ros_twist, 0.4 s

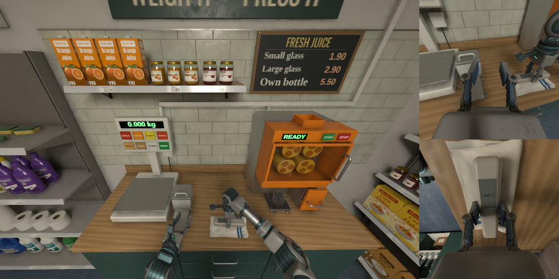R 575 -106 47, -1 -1 -100, 100 -3 -1, 39. L 495 122 212, 97 -24 -10, -25 -97 -6, 44. Base. Head 0 29. Camera 88 0 862, 88 0 -48, 0 -100 0

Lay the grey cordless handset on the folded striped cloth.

right_twist: {linear: {x: -0.001, y: -0.001, z: -0.036}, angular: {x: 0.00, y: 0.00, z: 0.00}}
right_gripper: {position: 0.030}
left_twist: {linear: {x: 0.000, y: 0.000, z: 0.000}, angular: {x: 0.00, y: 0.00, z: 0.00}}
left_gripper: {position: 0.044}
cmd_vel: {linear: {x: 0.000, y: 0.000}, angular: {z: 0.000}}
head: {pan: 0.00, tilt: 0.00}
